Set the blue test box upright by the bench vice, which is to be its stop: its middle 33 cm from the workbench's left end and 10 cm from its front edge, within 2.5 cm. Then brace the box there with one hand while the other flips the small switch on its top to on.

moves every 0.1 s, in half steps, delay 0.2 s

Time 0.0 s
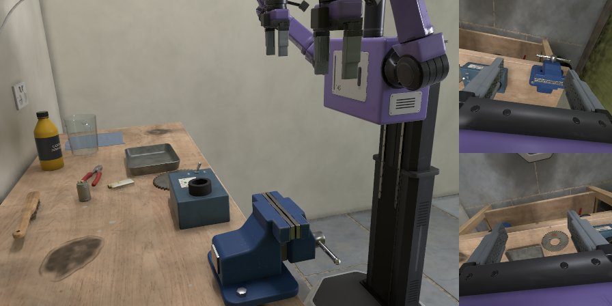C517 R539516556500600500525500403094e544478638 L551521435500600500524500403094e603456500

hold
L484510510500504502500
L462524523501510506500
L436540537502516510500
L416550548502518514500
L405556554502522516500
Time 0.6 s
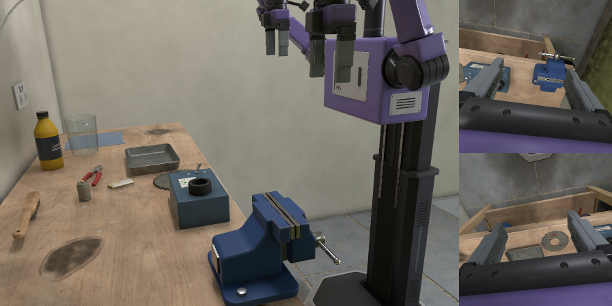C517 R539516556500600500525500403094e544478638 L545524438497600501520501402094e602457500

L400558558502522516500
L402560558502524516500e462516500
L402560558501524518500e458520500
L400560558501524518500
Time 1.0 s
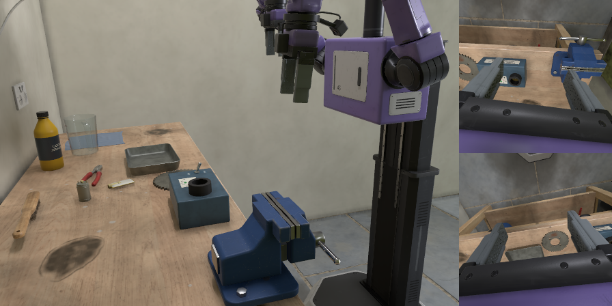C517 R539516556500600500525500403094e544478638 L528534448488599503506503400094e596459500

L400560558501524518500
L400558558503522519500
L400558558503522519500
L400558558503522519500
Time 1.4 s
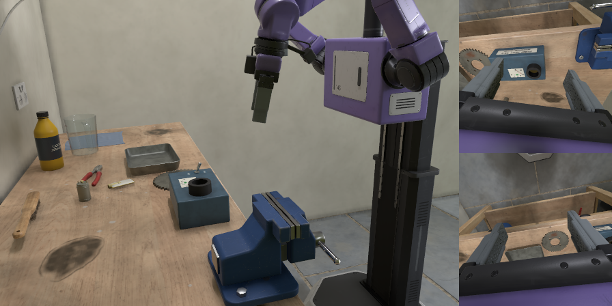C517 R539516556500600500525500403094e544478638 L510545458479598506491504401094e588463498

L402560560501524518500
L402560560501524518500e445546490
L400560560501524518500e443552491
L402558558502522516500e443558489
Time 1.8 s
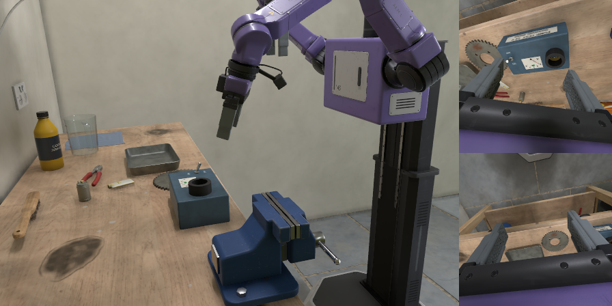C517 R539516556500600500525500403094e544478638 L493556468470595511476504403094e579470496

L404556556504522517500e445562488
L411552551504520517500
L420546546502520516500
L431540542502516514500
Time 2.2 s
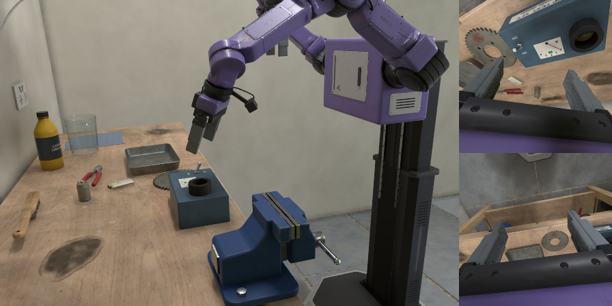C517 R539516556500600500525500403094e544478638 L474567479463591518461503408094e568481494

L442534536500514512500
L458524526501510508500
L476512512
hold
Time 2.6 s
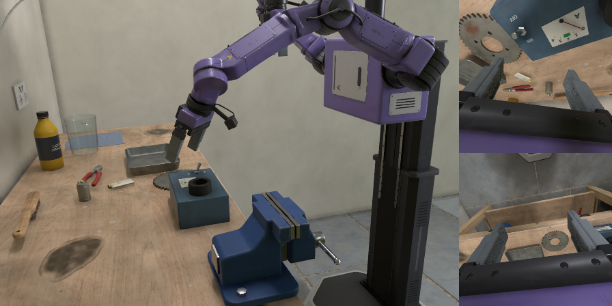C517 R539516556500600500525500403094e544478638 L465573485460589521454501411094e562491493

hold
hold
R498502498498500500460 L500502500
R487516480492504501460 L491522505
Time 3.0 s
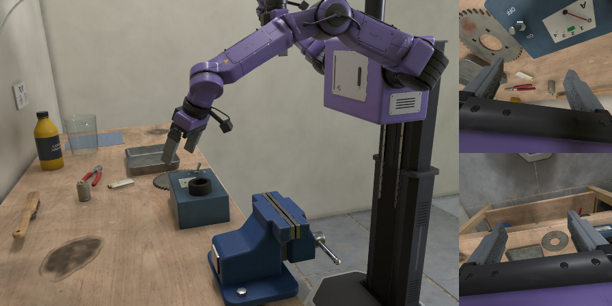C517 R539516556500600500525500403094e544478638 L464573485459589522454500411094e562492492

R474534458484508500460 L480544509
R460554433474514500460 L474560512
R448564419468516499464 L470566510
R443570412465518501500 L474562510
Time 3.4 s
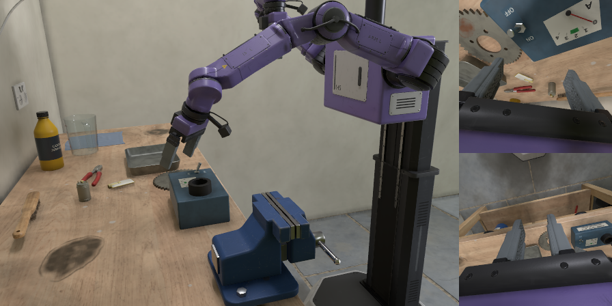C517 R535521550500600492521492402014e540482637 L462579487459589522454500411094e559498492

R445570411464518501500 L481554507
R447568409463518502500 L496538501
R447568409461518502500 L512524488
R445568411461518502500 L519512467498500500500
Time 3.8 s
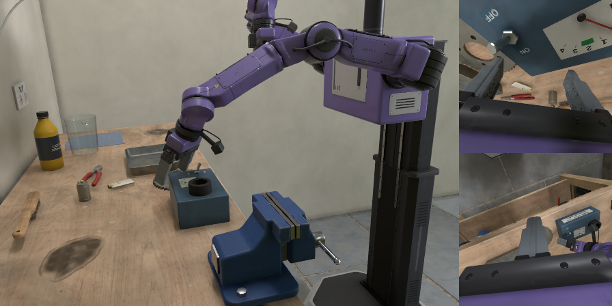C517 R525533534498596471510472405000e533492633 L458589488459589522454500411094e556507492

R443568410461518502500 L523504443497500495500
R441568410463518502500 L527502417495500491500
R441568406463518502500 L530502395494500487500
R444568402464518501500 L531502389492500487500
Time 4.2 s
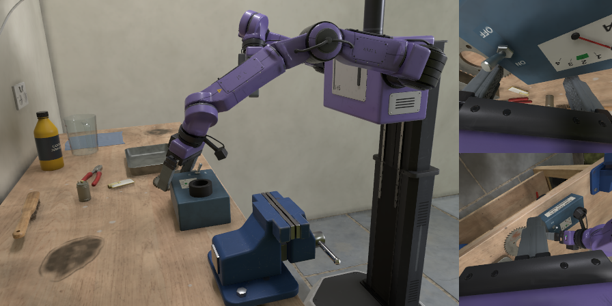C517 R515545519493587451500451413000e527503628 L461591481461590520454500411094e557506488

R446566405464518501500 L530502397492502489500
R447564413463516502500 L525502417493502491500
R447560421465516503500 L520502434495502491500
R450556428467516503500 L512500459
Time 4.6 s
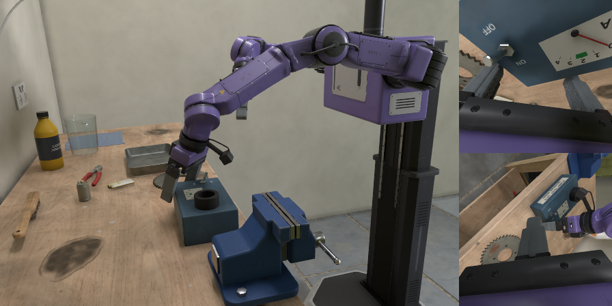C517 R505557502487575435491434426000e524516621 L466591464467593517454500411094e558509481

R456550433471514502500
R462544442475512502500
R471534453480510501500
R480522469
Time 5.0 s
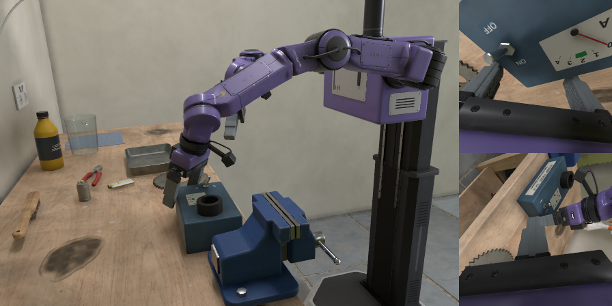C517 R497566490481562424486422439000e523527614 L467591460470594517454501411094e558511479

R492510485494504501500 L501500492498502500500
hold
hold
hold
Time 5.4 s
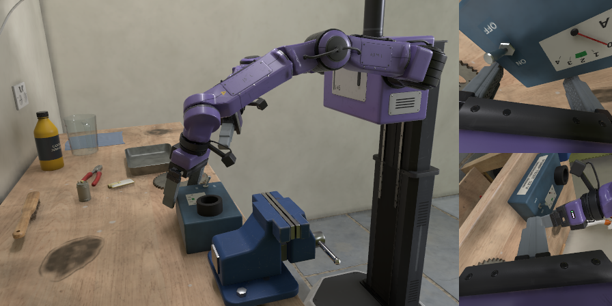C517 R494569487478558421484418444000e524530612 L467591460470594516454501411094e558511479

hold
hold
R499500494
hold
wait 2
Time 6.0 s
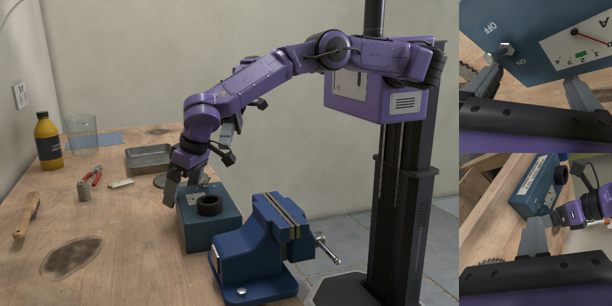C517 R494569487478558421485418445000e524530611 L467591460470594516454501411094e558511479

hold
R498506486 L501470496501500496500
R494512473 L500438500503496492500
R491520452 L509410505508494487500e503474507
R489526442 L526410512511490479500
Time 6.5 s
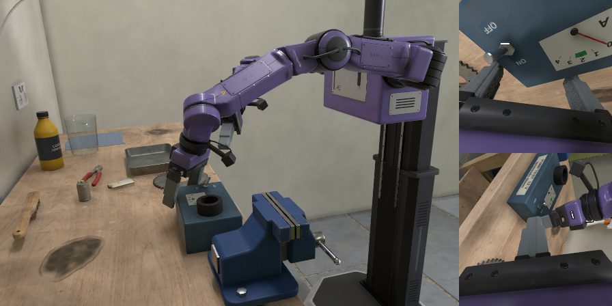C517 R493570484478558421485418444000e524531609 L467587460471594516455502411094e558510479

R486536435 L553432512514486474500
R485544437 L573456509515482468460
R486548445 L592478506517482466460
R490548458 L596488505519482467460
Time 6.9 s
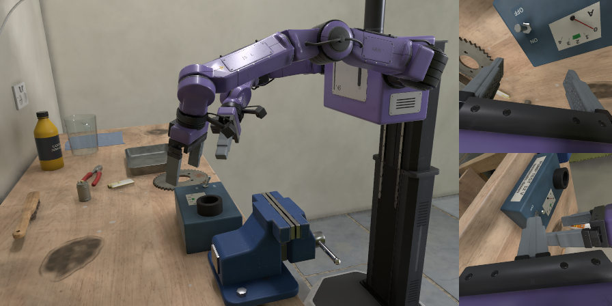C517 R492575475478558421485418444000e527535597 L473575461481596521462512408094e560502480

R492544472 L586506505517484470460
R495540483 L566524506512488476460
R497532493 L540542506506494485481
R496524497 L518550503
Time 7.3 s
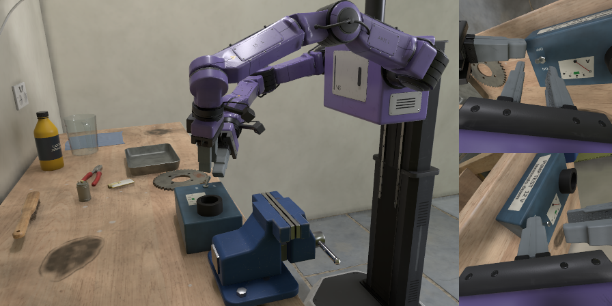C517 R490583468478558421485418444000e531540588 L488573462496595530476528407009e563495479

L506538501
hold
hold
L496504497
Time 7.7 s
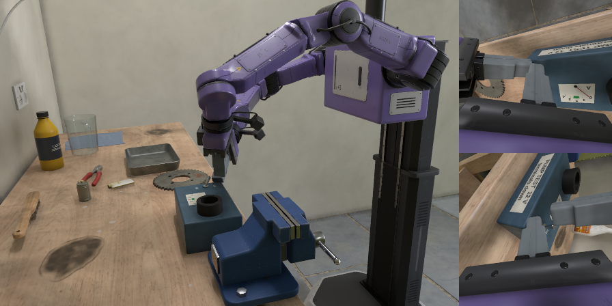C517 R490584467478556420485417446000e532541588 L492580463499595531479530407000e563497478

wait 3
L495504495
L493506493
L491506493
L493506495
